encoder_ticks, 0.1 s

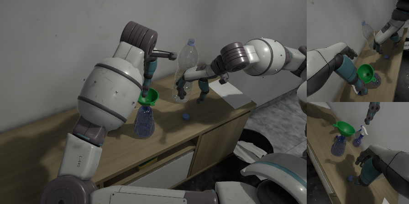R joints 116 40 -70 128 -118 85 -125, 624 9 156, 0 0 -100, 87 50 0, 48, tips 22 24 153, 34 91 154, 9 93 154. L joints 110 55 -44 117 85 -88 17, 669 198 282, 0 0 -100, -77 64 0, 119, tips 21 14 152, 30 -130 154, 6 -130 154. Torso joints 304. Camera 30 639 889, 59 -44 -68, -54 -84 7
3362,2498,1254,3506,708,3012,625,48,22,24,153,34,91,154,9,93,154,3295,2675,1547,3381,3019,1041,2244,119,21,14,152,30,-130,154,6,-130,154,304

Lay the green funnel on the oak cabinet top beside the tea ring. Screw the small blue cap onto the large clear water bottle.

3310,2519,1226,3498,647,2963,605,48,22,24,153,34,92,154,9,93,154,3294,2676,1547,3381,3020,1040,2243,119,21,14,152,30,-130,154,6,-130,154,304
